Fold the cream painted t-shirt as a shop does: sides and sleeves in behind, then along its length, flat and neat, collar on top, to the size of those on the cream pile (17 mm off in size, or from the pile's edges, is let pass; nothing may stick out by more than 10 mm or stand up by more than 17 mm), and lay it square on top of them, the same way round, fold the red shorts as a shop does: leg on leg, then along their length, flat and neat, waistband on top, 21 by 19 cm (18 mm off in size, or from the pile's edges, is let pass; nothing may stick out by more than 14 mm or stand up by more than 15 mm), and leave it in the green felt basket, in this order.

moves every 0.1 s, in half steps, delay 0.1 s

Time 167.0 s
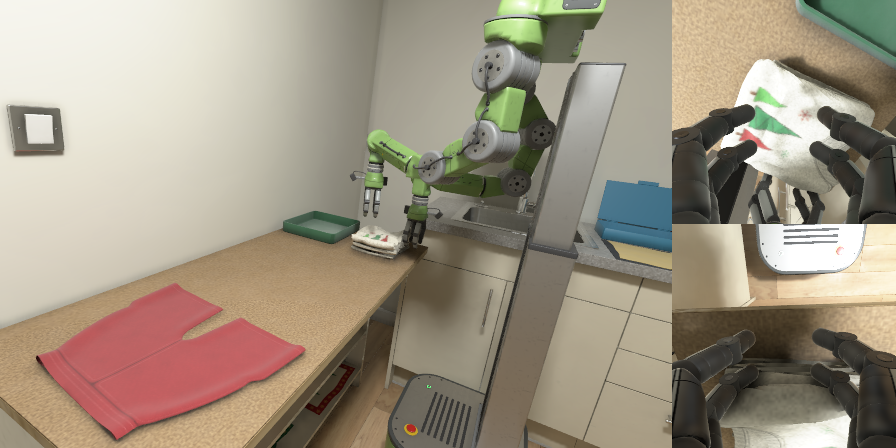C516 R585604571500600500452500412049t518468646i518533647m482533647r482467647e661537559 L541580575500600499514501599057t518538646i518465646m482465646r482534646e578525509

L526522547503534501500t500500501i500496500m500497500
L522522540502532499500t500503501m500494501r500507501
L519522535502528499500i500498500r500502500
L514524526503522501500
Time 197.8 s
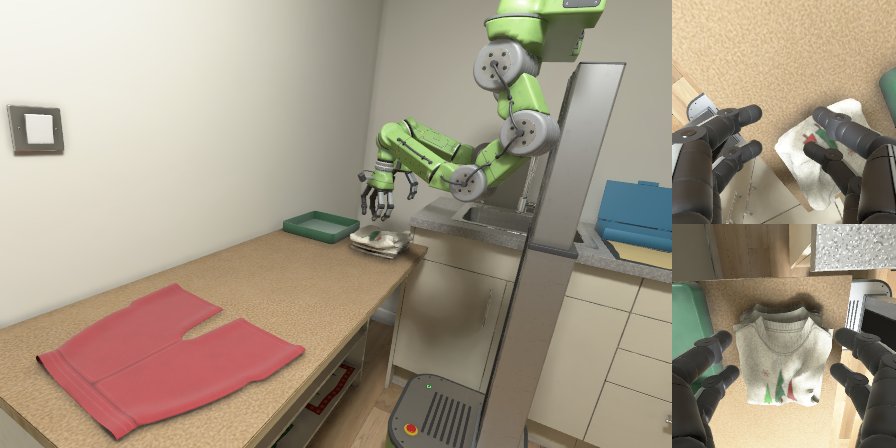C516 R569565601500600500588500452090t518447647i518553647m482553647r482448647e636517566 L540572537492600503459494591041t518531646i518474645m482474645r482526645e593531478

L521504523500536504500
L520506521500534504500t500501500
L520506521501532506500
L520506521501532506500
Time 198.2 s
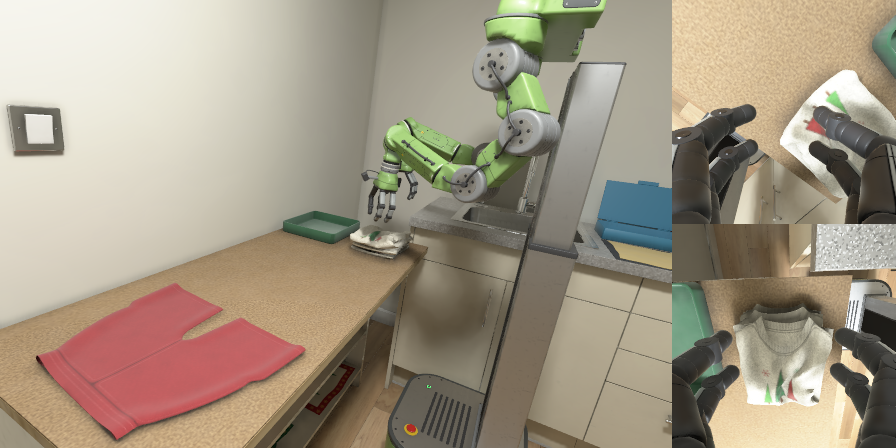C516 R569565601500600500588500452090t518447647i518553647m482553647r482448647e636517566 L543573541490599505480493598050t518533647i518467646m482467647r482533647e594531478

L520506521501532506500
L520506521501530506500
L519506519501528506500
L518506520501528506500
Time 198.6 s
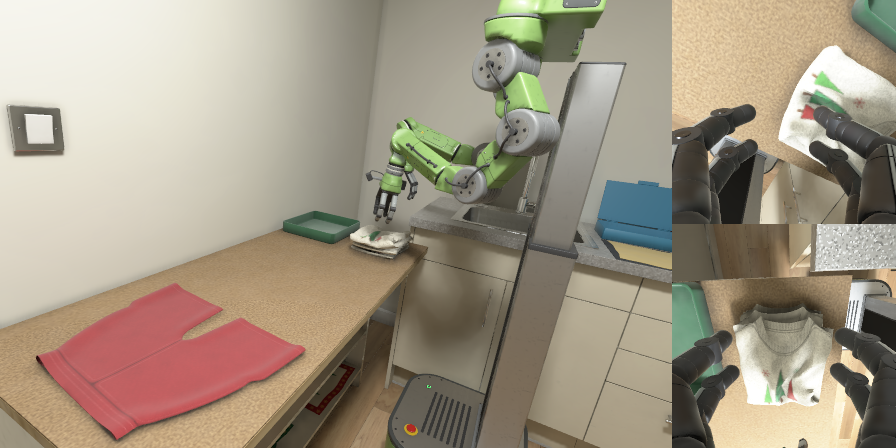C516 R569565601500600500588500452090t518447647i518553647m482553647r482448647e636517566 L548575546486599508505492600050t518533647i518467646m482467647r482533647e595532477

L518508520501528506500
L518508520501526506500
L517508518501524506500
L517508518501524506500
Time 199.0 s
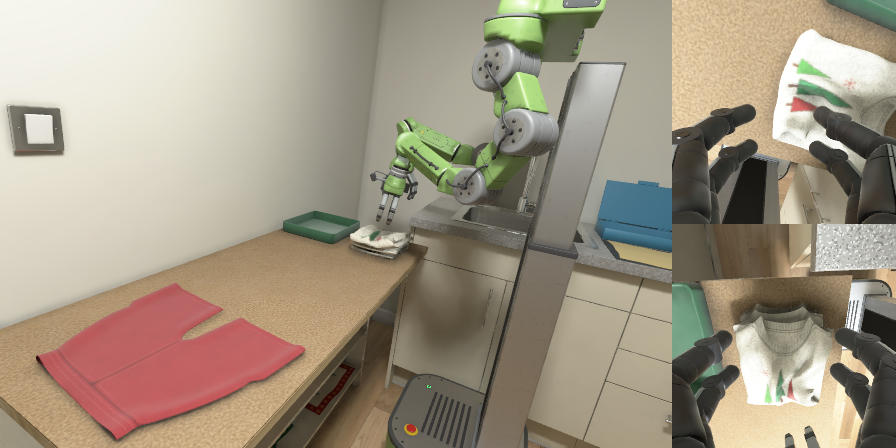C516 R569565601500600500588500452090t518447647i518553647m482553647r482448647e636517566 L551577551484598511524493597050t518533647i518467646m482467647r482533647e595533477

L517510518501522506500
L515510519501522506500
L512510518501520506500
L514510517501520506500
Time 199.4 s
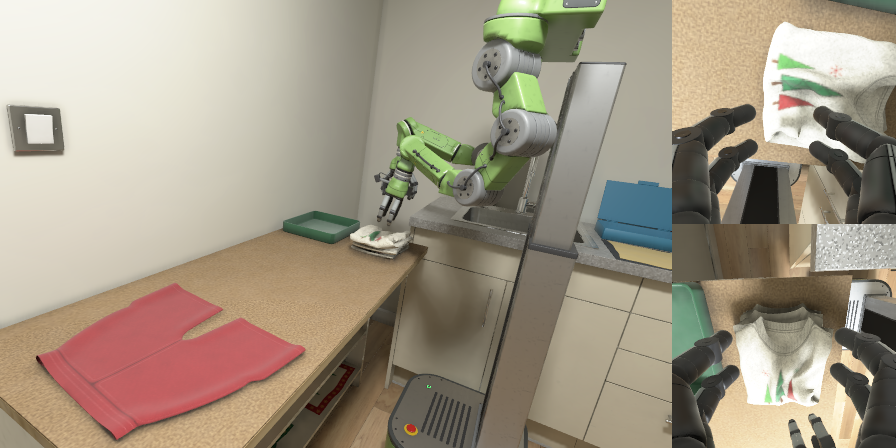C516 R569565601500600500588500452090t518447647i518553647m482553647r482448647e636517566 L553579555481597514539494592050t518533647i518467646m482467647r482533647e596533477

L515514519502520508500
L516516521502520508500
L515520519500518509500
L513522520501518511500
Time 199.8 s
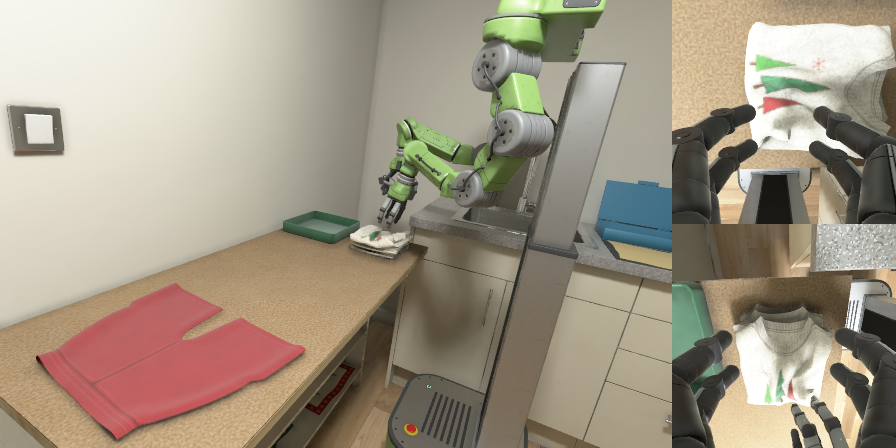C516 R569565601500600500588500452090t518447647i518553647m482553647r482448647e636517566 L556582559478596517552497585050t518533647i518467646m482467647r482533647e596534477

L512524518503516510500
L513524516502514508500
L509522513501512506500
L507520510501508506500
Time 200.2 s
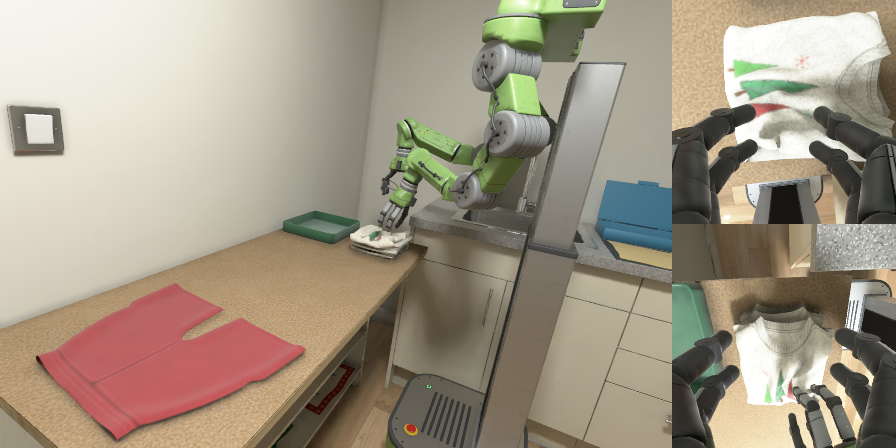C516 R569565601500600500588500452090t518447647i518553647m482553647r482448647e636517566 L558587563474594520561500580050t518533647i518467646m482467647r482533647e596536477

L505518504502504504500
L502518499
L501516497
L501516497
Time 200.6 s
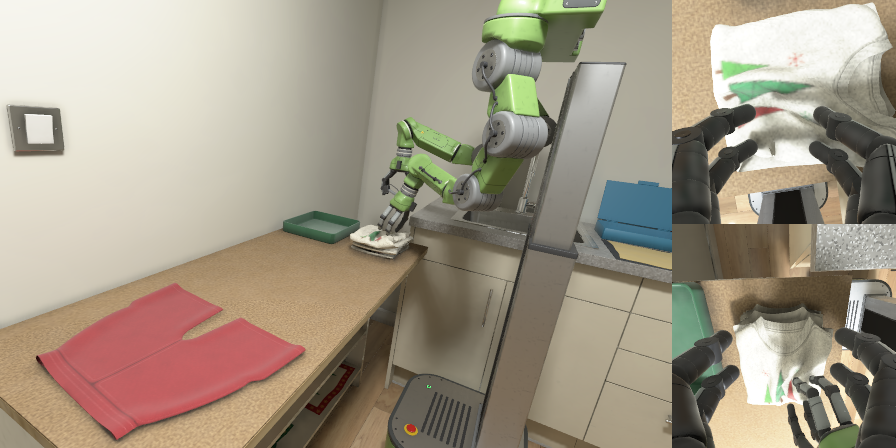C516 R569565601500600500588500452090t518447647i518553647m482553647r482448647e636517566 L558591564473594521562500578050t518533647i518467646m482467647r482533647e596537477

L502514499
L502512499
L502512499
L502512499
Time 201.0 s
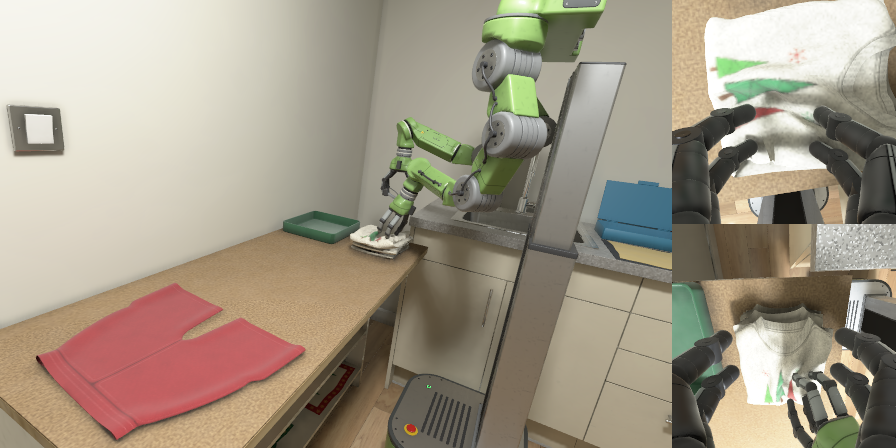C516 R569565601500600500588500452090t518447647i518553647m482553647r482448647e636517566 L558594564473594521562500579050t518533647i518467646m482467647r482533647e596537476

L502510499
L501508497
L501506497
L501506497
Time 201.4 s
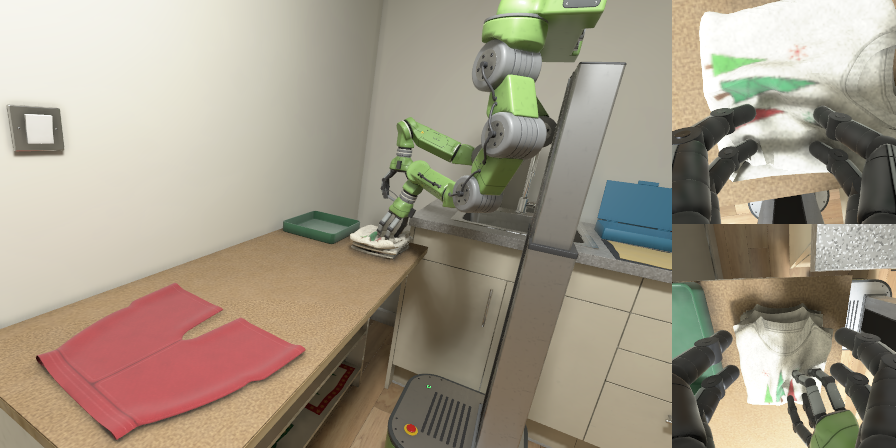C516 R569565601500600500588500452090t518447647i518553647m482553647r482448647e636517566 L558596564473594521562500578050t518533647i518467646m482467647r482533647e596538476

L502504499
L502504499
hold
L501502497
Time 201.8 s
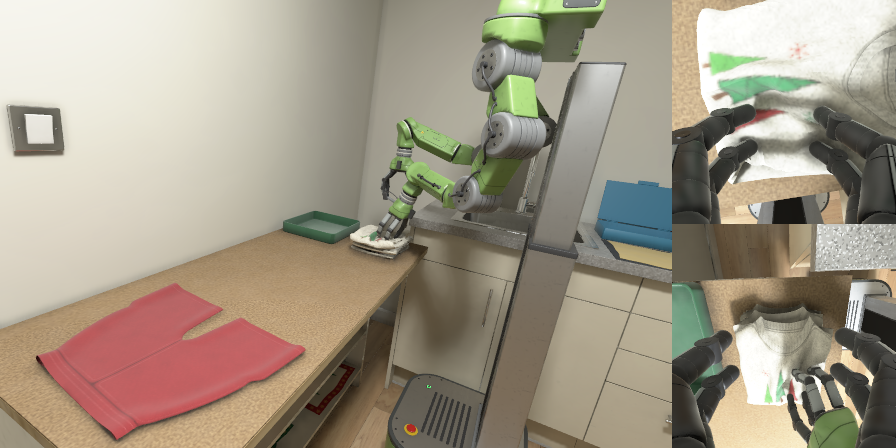C516 R569565601500600500588500452090t518447647i518553647m482553647r482448647e636517566 L558597564473594521562500579050t518533647i518467646m482467647r482533647e596538477

hold
hold
L502500499
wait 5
L503502496
hold
L504504498
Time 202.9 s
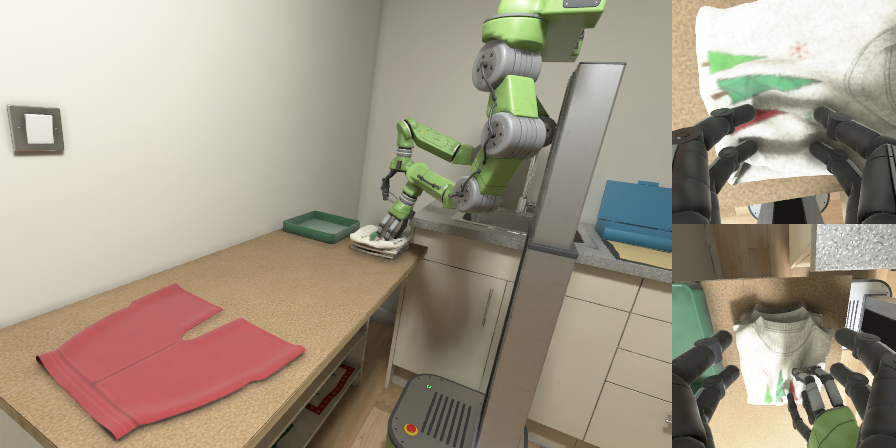C516 R569565601500600500588500452090t518447647i518553647m482553647r482448647e636517566 L558598564473594521562500578050t518533647i518467646m482467647r482533647e596538476

L504502498500498500500
L505502497
L507502496500496500500
L509502495500494500500
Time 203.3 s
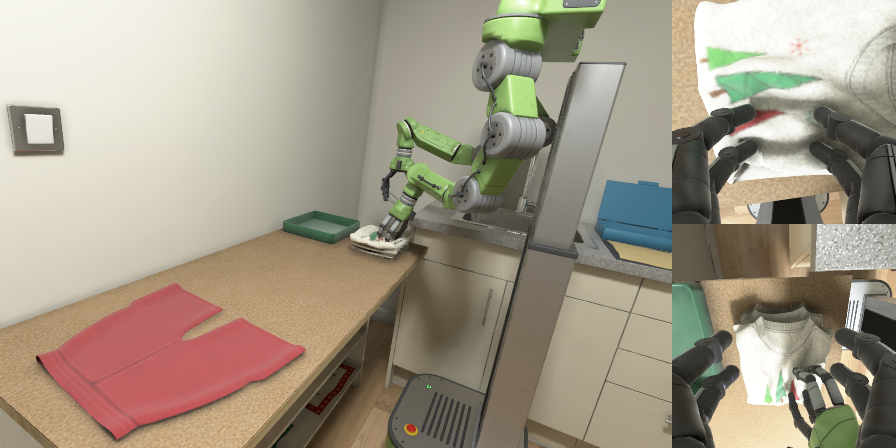C516 R569565601500600500588500452090t518447647i518553647m482553647r482448647e636517566 L559599564473594521561500579050t518533647i518467646m482467647r482533647e596538476

L511500494500494500500
L511500494500494500500
L509500495500494500500
L509500495500494500500
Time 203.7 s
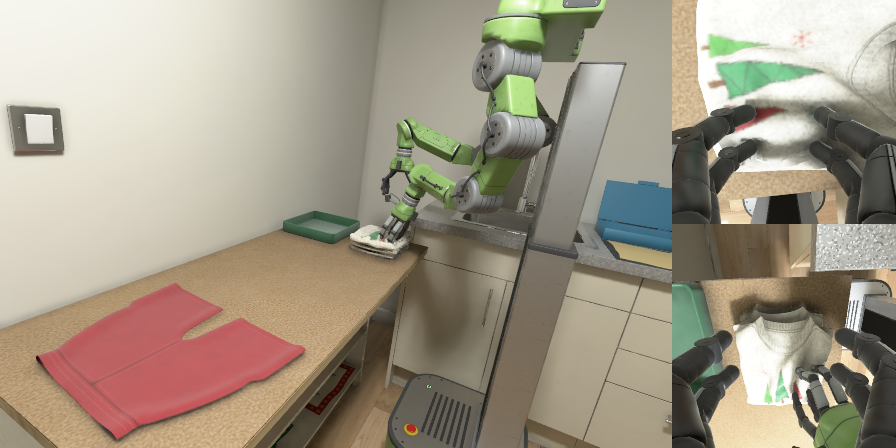C516 R569565601500600500588500452090t518447647i518553647m482553647r482448647e636517566 L561599563472594519557500582050t518533647i518467646m482467647r482533647e596538476

L509500495500494500500
L509500495500494500500
L509500495500494500500r500501500
L509500495
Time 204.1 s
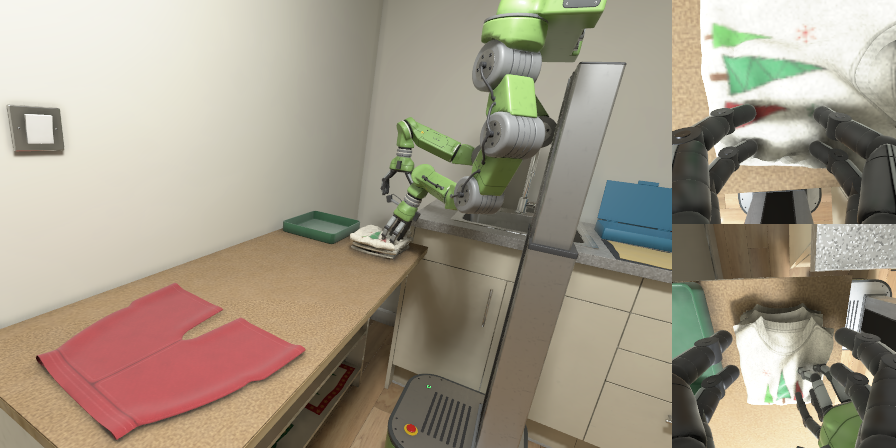C516 R569565601500600500588500452090t518447647i518553647m482553647r482448647e636517566 L562599562471594518553500585050t518533647i518467646m482467647r482533647e596538475

L507500496500496500500
L505498497
hold
hold
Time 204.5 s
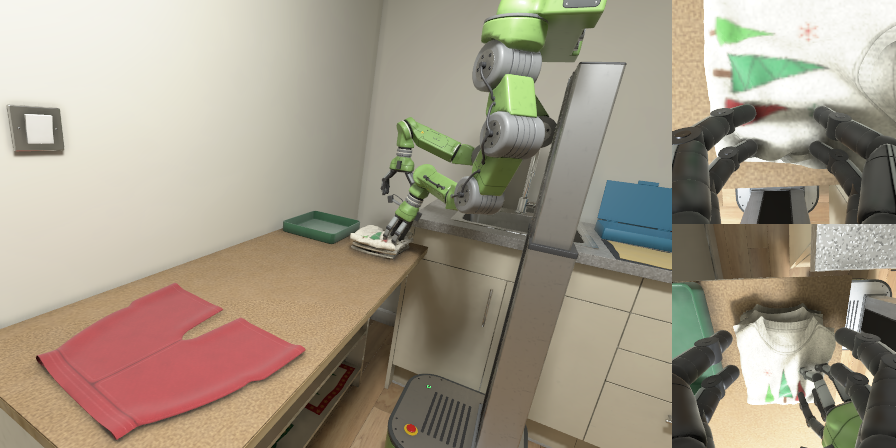C516 R569565601500600500588500452090t518447647i518553647m482553647r482448647e636517566 L563599562471594518552500585050t518533647i518467646m482467647r482533646e596538475

hold
L502500499
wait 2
L502498499
L502496499
L501494497
L501492497
L502490499
